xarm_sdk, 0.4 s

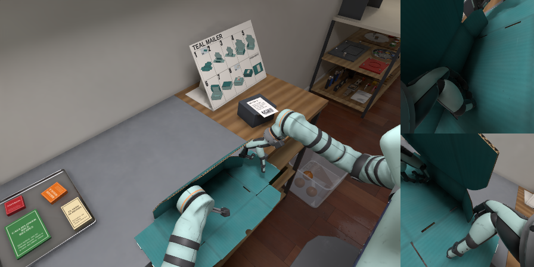R 460 -189 887, -21 38 -90, 97 21 -14, 60, tips 13 -10 103, 13 88 104, 5 37 62. L 484 39 848, -1 0 -100, -80 60 1, 1, tips 15 -29 89, 15 -50 89, 5 -36 61. Base. Camera 170 332 1575, 52 -51 -68, -70 -72 0
right.set_servo_cartesian([460.0, -189.4, 887.2, -171.3, -24.5, 98.8])
right.set_gripper_position(633)
right.move_thumb(12.5, -10.3, 102.9)
right.move_index(12.7, 88.1, 104.1)
right.move_middle(5.1, 36.5, 62.0)
left.set_servo_cartesian([484.1, 39.5, 848.3, 179.3, -0.2, -127.2])
left.set_gripper_position(10)
left.move_thumb(14.7, -29.5, 88.8)
left.move_index(15.5, -49.9, 89.1)
left.move_middle(5.4, -36.3, 61.5)
base.move(0.0, 0.0, 0.0)

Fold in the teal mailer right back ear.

right.set_servo_cartesian([441.7, -163.2, 888.1, -171.0, -24.6, 99.1])
right.set_gripper_position(629)
right.move_thumb(12.6, -10.4, 102.9)
right.move_index(12.9, 90.1, 103.1)
right.move_middle(5.1, 36.5, 61.9)
left.set_servo_cartesian([483.1, 40.4, 841.4, 178.8, -0.1, -127.2])
left.set_gripper_position(53)
left.move_thumb(14.3, -26.7, 90.5)
left.move_index(14.5, -51.9, 91.9)
left.move_middle(5.4, -36.4, 61.8)
base.move(-0.2, 0.0, 0.0)
